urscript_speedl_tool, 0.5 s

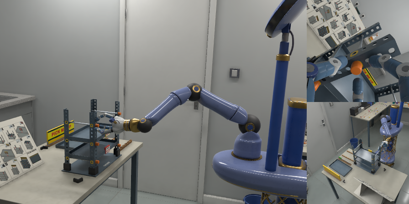R -265 459 1617, -94 11 31, 22 -49 84, 38, tips 0 -27 147, 24 14 147, -23 14 146. Base. Camera 738, 1 20 98, 100 -3 0

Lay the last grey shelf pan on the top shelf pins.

speedl(in_tool([-0.005, -0.003, -0.047, 0.00, 0.00, 0.00]), a=5)
rq_move(186)
set_thumb([0.000, 0.000, 0.000])
set_index([0.000, 0.000, 0.000])
set_middle([0.000, 0.000, 0.000])
set_base([0.000, 0.000, 0.000])
